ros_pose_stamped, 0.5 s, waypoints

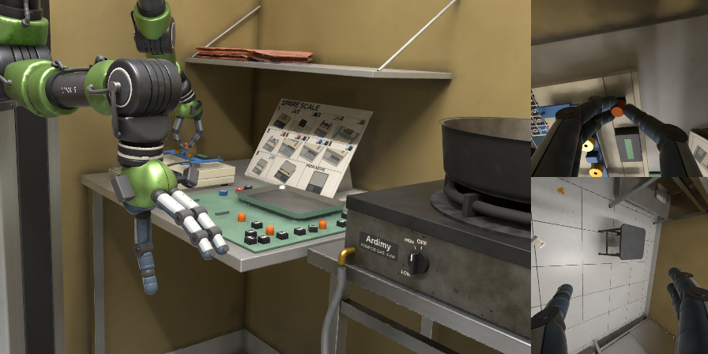R 335 -396 149, 48 -34 -81, 66 -47 59, 126, tips 0 -75 146, 12 74 147, -12 74 147. L 63 821 104, -7 -4 -100, 86 51 -9, 9, tips 0 14 144, 12 -12 146, -12 -12 146. Base. Camera 498 -1076 423, -8 97 -21, 99 9 5
right_pose: {position: {x: 0.3353, y: -0.3960, z: 0.1485}, orientation: {x: 0.845, y: 0.438, z: 0.142, w: 0.273}}
right_gripper: {position: 0.1261}
right_thumb: {thumb_x: 0.0000, thumb_y: -0.0749, thumb_z: 0.1456}
right_index: {index_x: 0.0115, index_y: 0.0737, index_z: 0.1467}
right_middle: {middle_x: -0.0115, middle_y: 0.0737, middle_z: 0.1467}
left_pose: {position: {x: 0.0629, y: 0.8207, z: 0.1043}, orientation: {x: -0.494, y: -0.868, z: 0.037, w: 0.021}}
left_gripper: {position: 0.0089}
left_thumb: {thumb_x: 0.0000, thumb_y: 0.0137, thumb_z: 0.1443}
left_index: {index_x: 0.0115, index_y: -0.0123, index_z: 0.1458}
left_middle: {middle_x: -0.0115, middle_y: -0.0124, middle_z: 0.1461}
base: {forward: 0.0000, left: 0.0000, turn_left: 0.000}

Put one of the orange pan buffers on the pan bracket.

right_pose: {position: {x: 0.3355, y: -0.3971, z: 0.1482}, orientation: {x: 0.845, y: 0.438, z: 0.142, w: 0.273}}
right_thumb: {thumb_x: 0.0000, thumb_y: -0.0748, thumb_z: 0.1456}
right_index: {index_x: 0.0115, index_y: 0.0736, index_z: 0.1468}
right_middle: {middle_x: -0.0115, middle_y: 0.0736, middle_z: 0.1468}
left_pose: {position: {x: 0.0626, y: 0.8187, z: 0.1064}, orientation: {x: -0.494, y: -0.868, z: 0.038, w: 0.021}}
left_gripper: {position: 0.0000}
left_thumb: {thumb_x: 0.0000, thumb_y: 0.0108, thumb_z: 0.1433}
left_index: {index_x: 0.0115, index_y: -0.0097, index_z: 0.1448}
left_middle: {middle_x: -0.0115, middle_y: -0.0097, middle_z: 0.1451}
base: {forward: -0.0001, left: 0.0002, turn_left: 0.000}
